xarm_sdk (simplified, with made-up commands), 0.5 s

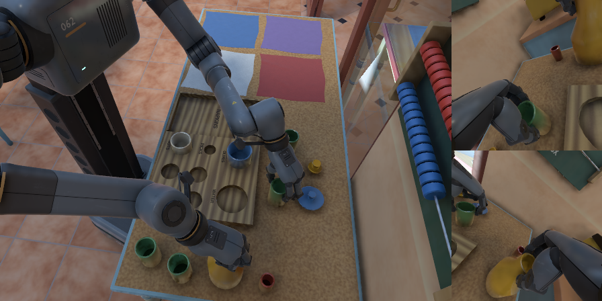R 612 -239 152, 0 0 -100, 97 24 0, 34, tips 17 21 123, 26 73 125, 6 70 124, -13 40 65. L 640 14 68, -1 0 -100, -92 39 1, 48, tips 17 -14 124, 26 -78 125, 6 -78 125, -13 -40 67. Base. Camera 719 -433 836, -29 51 -81, 87 49 0
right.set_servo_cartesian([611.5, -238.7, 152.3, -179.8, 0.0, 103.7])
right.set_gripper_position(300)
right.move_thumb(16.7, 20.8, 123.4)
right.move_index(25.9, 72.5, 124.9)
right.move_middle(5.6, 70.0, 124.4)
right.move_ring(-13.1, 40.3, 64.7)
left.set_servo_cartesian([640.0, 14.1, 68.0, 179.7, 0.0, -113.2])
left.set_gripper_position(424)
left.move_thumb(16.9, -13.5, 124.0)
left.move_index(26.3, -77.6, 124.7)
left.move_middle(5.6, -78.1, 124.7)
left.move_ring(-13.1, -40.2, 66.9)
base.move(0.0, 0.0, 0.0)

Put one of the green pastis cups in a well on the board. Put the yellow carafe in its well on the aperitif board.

right.set_servo_cartesian([611.2, -238.7, 152.6, -179.8, 0.0, 103.7])
right.set_gripper_position(161)
right.move_thumb(18.8, 42.1, 118.3)
right.move_index(24.8, 60.5, 121.8)
right.move_middle(5.6, 59.8, 121.2)
right.move_ring(-13.2, 40.3, 59.5)
left.set_servo_cartesian([639.9, 14.2, 68.2, 179.7, 0.0, -113.2])
left.set_gripper_position(261)
left.move_thumb(18.9, -36.7, 119.7)
left.move_index(25.2, -62.2, 122.8)
left.move_middle(5.6, -65.3, 121.9)
left.move_ring(-13.2, -40.3, 61.1)
base.move(0.1, 0.0, 0.0)
